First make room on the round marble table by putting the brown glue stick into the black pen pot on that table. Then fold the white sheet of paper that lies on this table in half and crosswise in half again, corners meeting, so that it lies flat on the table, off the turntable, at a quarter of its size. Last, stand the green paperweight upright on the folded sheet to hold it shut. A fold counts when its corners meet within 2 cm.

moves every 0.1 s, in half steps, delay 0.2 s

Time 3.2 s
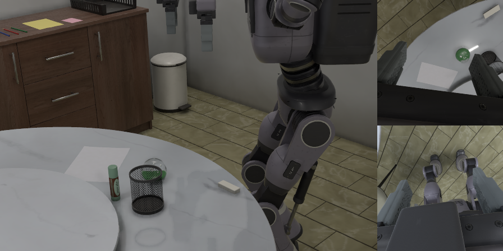C524 R483611706499600500503500600094e500574775 L509601621499600500497500400094e567559579

hold
L498500499
L491498492502494504500
L477496480505486507500
L463496468507478511500
L451498453510470515500
L439502438513460517500
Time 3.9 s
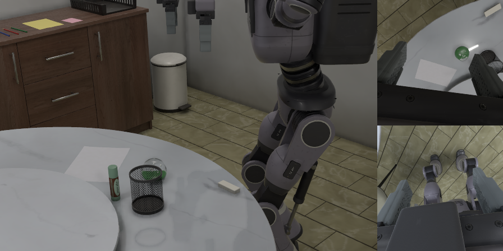C524 R483611706499600500503500600094e500574775 L505601617494600503506503400094e567562578

L431508424517452519500
L427518410518446517500
L426532400518442513500
L424550395517438510500e472570493
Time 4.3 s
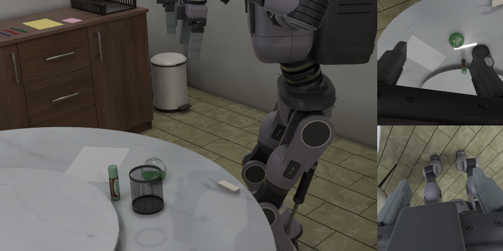C524 R483611706499600500503500600094e500574775 L493602604481598510533516407094e566575575

L424568395516436504500e463582497
L426586403514438499500e449580505
L428600416510440494500e439570514
L433608432504444489500e433562521
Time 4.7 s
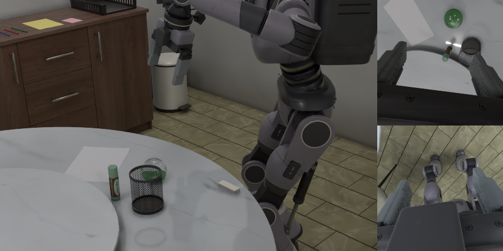C524 R483611706499600500503500600094e500574775 L477614581472595512569529434094e558591575

L436612447499448486500e426556529
L440606464494454483500e422544536
L447594477489460482500e420532540
L449576485482466483500e422520543
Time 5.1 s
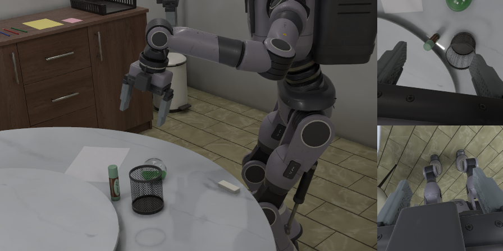C524 R483611706499600500503500600094e500574775 L463637568477597505591523467094e542603580

L455560490479470484500e430510546
L460540493476476486500e433502545
L466524495476480489500e444496542
L470510497477484492500
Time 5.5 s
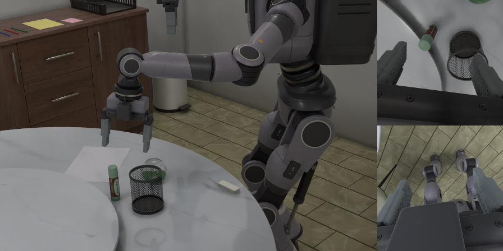C524 R483611706499600500503500600094e500574775 L452653565492599487599507490094e526605590

L475502495478488494500
L481496496481492496500
L489494496488494498500
L494496499494496499500
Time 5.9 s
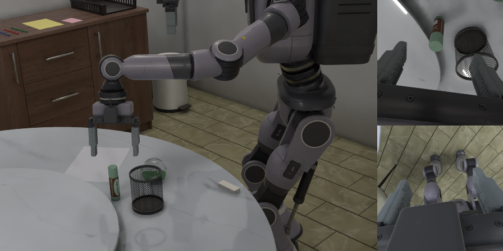C524 R483611706499600500503500600094e500574775 L448654564499596473600501499094e518604597

hold
hold
L500516496500500500460
L499532490500500500460
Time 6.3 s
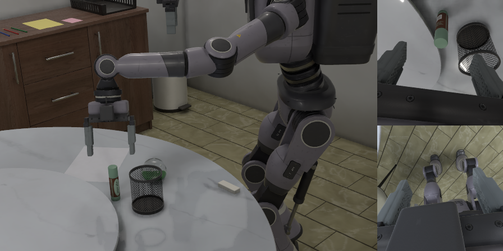C524 R483611706499600500503500600094e500574775 L446653564501595469600500501094e516604598

L500544488500502500460
L500550491
L500548496500500500476
L500538500
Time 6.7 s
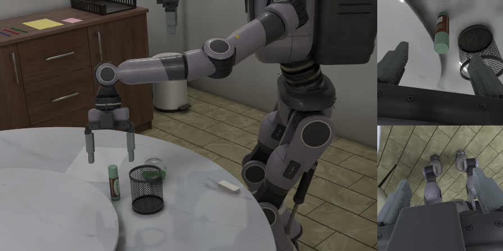C524 R483611706499600500503500600094e500574775 L446662561500595469600500501054e515606600

L500520500
hold
L500500500
hold
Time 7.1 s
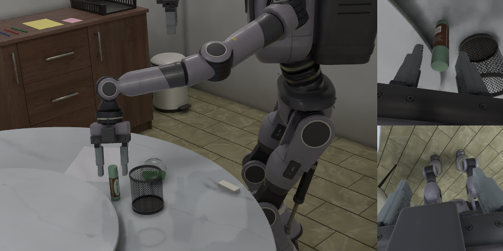C524 R483611706499600500503500600094e500574775 L446667561501595469600500501050e514607602

L501500498500500500462
hold
hold
hold
hold
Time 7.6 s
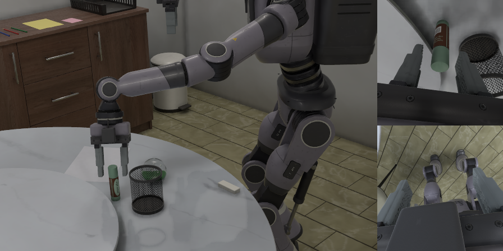C524 R483611706499600500503500600094e500574775 L446667561500595469600500501050e514607602

hold
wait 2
L500496500
L500474500
L500446500
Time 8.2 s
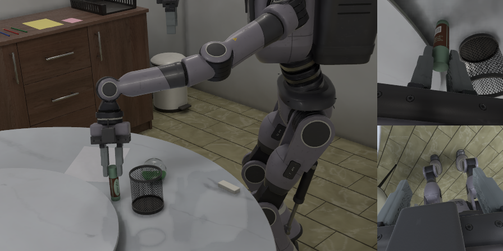C524 R483611706499600500503500600094e500574775 L446667561501595469600500501024e514607602

L500416500
L501400498
L506394497500496500500
L517404494500486500500
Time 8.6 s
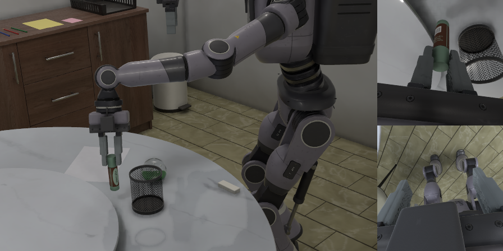C524 R483611706499600500503500600094e500574775 L446653561500595469600500501024e516602598

L540438486500464500500
L560476479500444500500
L573500473500434500500
L575504474500432500500
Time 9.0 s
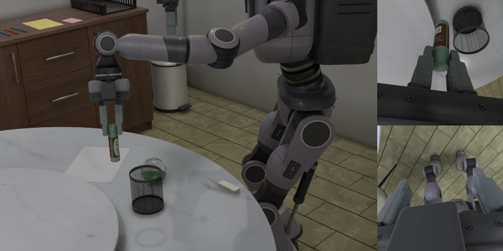C524 R483611706499600500503500600094e500574775 L454637558507595470597501525024e519597594

L563504478500442500500
L546502485500458500500
L525502493500476500500
hold
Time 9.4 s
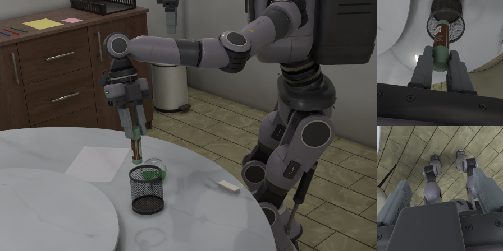C524 R483611706499600500503500600094e500574775 L467637554518595475580501560024e525598589

L500500500
L500500500
hold
hold
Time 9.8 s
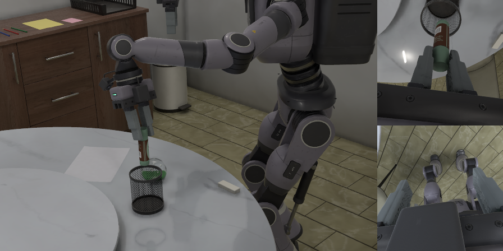C524 R483611706499600500503500600094e500574775 L469638554520595476576501565024e526598588

L500518496
L500538491501500498500
L500560491
L499572493
L501576494
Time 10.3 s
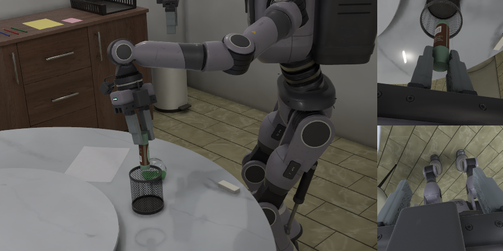C524 R483611706499600500503500600094e500574775 L469643552520595477576500565024e525600589

L502572497
L500558500
L499542502
L500534500
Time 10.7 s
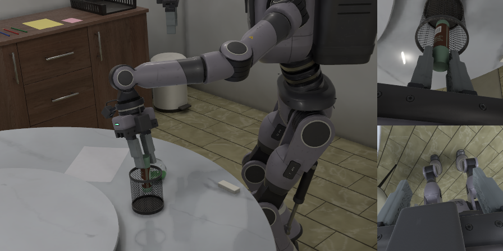C524 R483611706499600500503500600094e500574775 L469660552520595477576500565024e525605591

L500530500
L500518500
hold
hold
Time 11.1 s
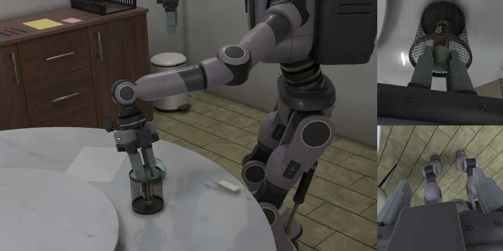C524 R483611706499600500503500600094e500574775 L469666552520595477576500565024e524607592

L500500500500500500510
hold
hold
hold
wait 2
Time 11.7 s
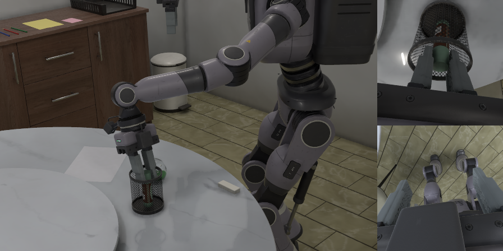C524 R483611706499600500503500600094e500574775 L469666552520595477576500565031e525607592

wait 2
L500488500
L500470500
L497446505
L492426514e498482495
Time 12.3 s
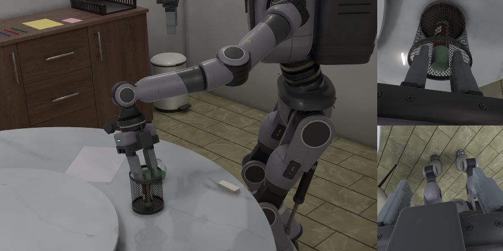C524 R483611706499600500503500600094e500574775 L469663552520595477576500565034e525606591

L480432535502492501490
L465464565506480506500
L453494586508472509500
L450510591507470511500
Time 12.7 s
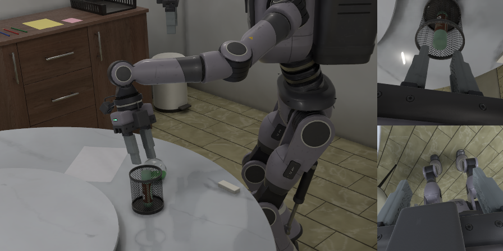C524 R483611706499600500503500600094e500574775 L466651557520596478573500568034e523603592

L449514593508470509500
L448516595508472509500
L449516593508472514500
L448518592506472517500
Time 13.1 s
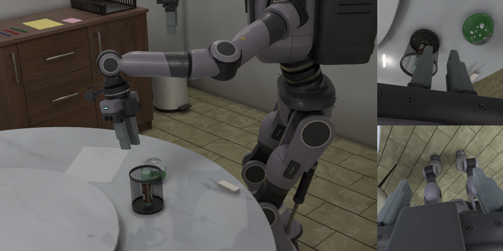C524 R483611706499600500503500600094e500574775 L455653577517598488556500583024e515606600

L447518589505474519500
L446516591504474521500
L446514591505472524500
L447514589505472524500e489530535
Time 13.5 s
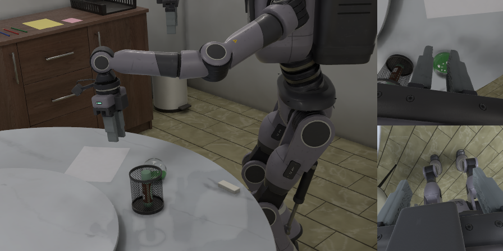C524 R483611706499600500503500600094e500574775 L444656596506600495539503592024e512610606

L453514579504476521500
L460512567502480517500
L474506542502488513500
L489504519502494505500
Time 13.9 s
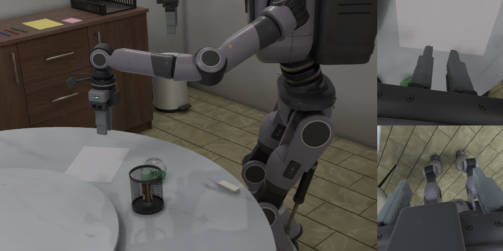C524 R483611706499600500503500600094e500574775 L433659614490599497520505598024e509615613

hold
hold
hold
L506516501500502496500
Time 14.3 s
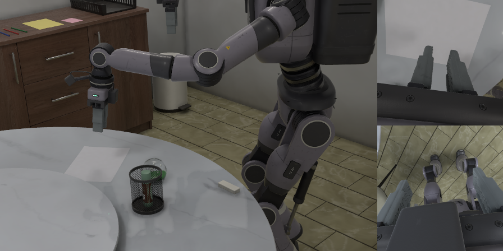C524 R483611706499600500503500600094e500574775 L430660618487599497515505599024e509615614

L516538504502502492500
L525560509503500486500
L529572510504500484500
L526576510503500486500
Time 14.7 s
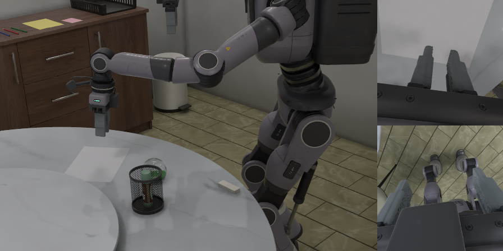C524 R483611706499600500503500600094e500574775 L434669619494600499516502599024e509617615

L519570506500500491500
L510554503500500496500
L503536499
L500524500
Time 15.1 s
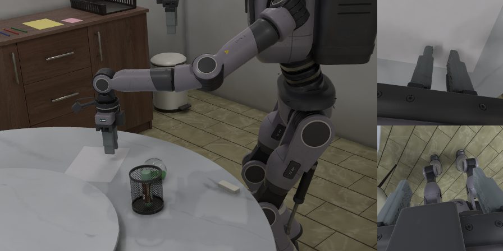C524 R483611706499600500503500600094e500574775 L437682620500600500516500599024e509621619

L500520500
L500512500
hold
hold
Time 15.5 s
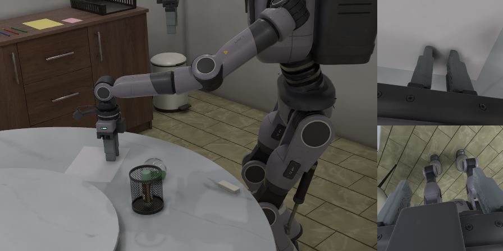C524 R483611706499600500503500600094e500574775 L437685620500600500516500599024e509621620

L509508505
L521506516
L537506528
L548506537
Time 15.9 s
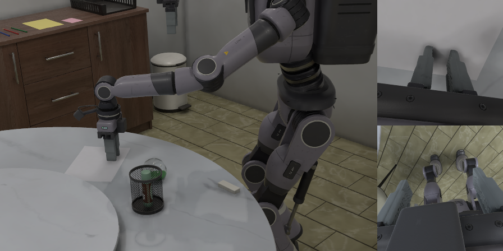C524 R483611706499600500503500600094e500574775 L439685623499600500516500599024e511623618

L550506538
L545506535
L533506523
L516506512
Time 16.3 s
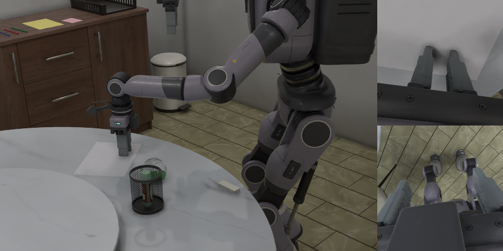C524 R483611706499600500503500600094e500574775 L448685630499600500516501599024e518629613

L507506504
hold
hold
L500482500
L498464496501500498540
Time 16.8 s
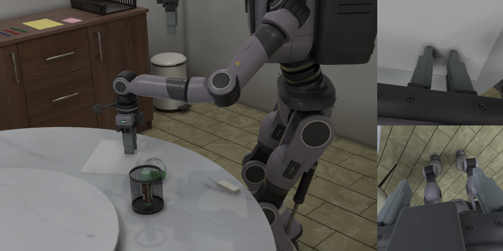C524 R483611706499600500503500600094e500574775 L449685631499600500516500599024e520630612

L472462480500502500540
L450478462501502498540
L449502464501502498540
L465524476500500500540
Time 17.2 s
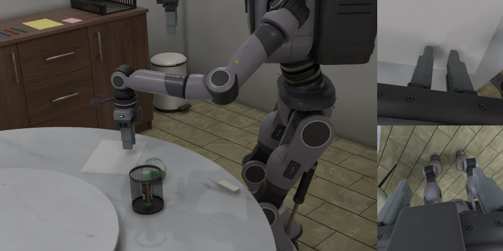C524 R483611706499600500503500600094e500574775 L446679628500600500517500599031e515625613

L484532488499500502531
L493528496
L498524499
L500522500
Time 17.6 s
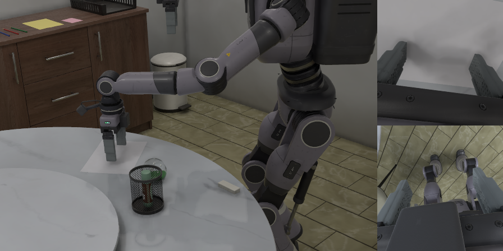C524 R483611706499600500503500600094e500574775 L440683623501600501517499598094e511623618

L502518501
hold
hold
L503518499
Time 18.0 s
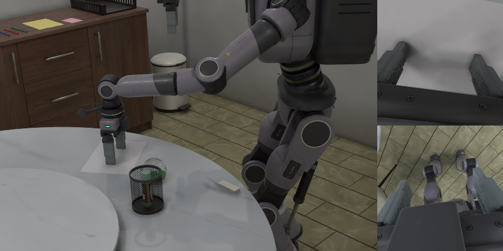C524 R483611706499600500503500600094e500574775 L439685623500600500517500598094e511623618

L503518499499500497490
L503520499
hold
hold
hold
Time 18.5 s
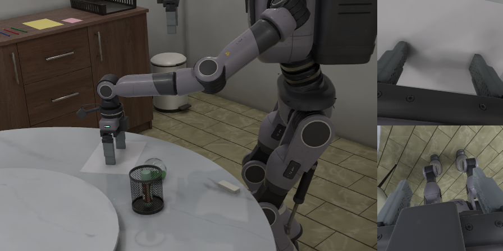C524 R484611706499600500503500600094e500574775 L439685623500600500517500598093e511623619

hold
L504520500498500499490
hold
hold
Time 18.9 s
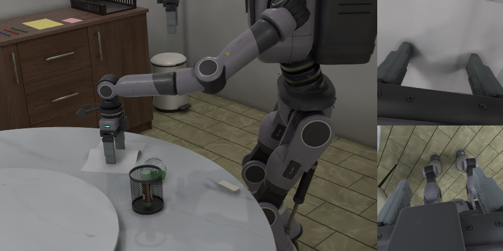C524 R483611706499600500503500600094e500574775 L439685624500600500517500598074e511623619

L505520498499500497500
L505520498499500497490
hold
L505518498499500497490
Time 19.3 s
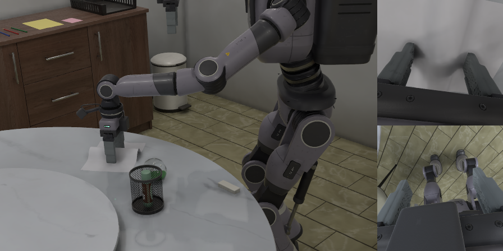C524 R483611706499600500503500600094e500574775 L439685624500600500518500598064e511623619

hold
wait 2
L505512498
L508506498498500499497
L508500498498500499496
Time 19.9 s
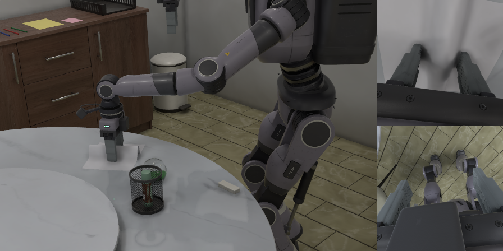C524 R483611706499600500503500600094e500574775 L439685624500600500518500598054e511623619

L505494498501500498496
L500488500
L500484500500500500490
L500486500
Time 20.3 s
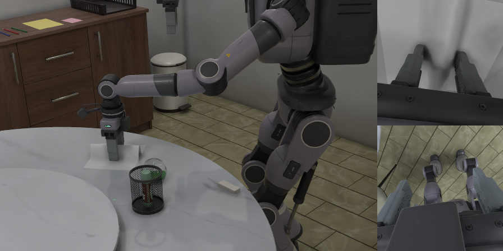C524 R483611706499600500503500600094e500574775 L440683623501600500518500598048e511623617

L500488500500500500490
L500488500500500500490
L500488500500500500490
L500490500500500500490
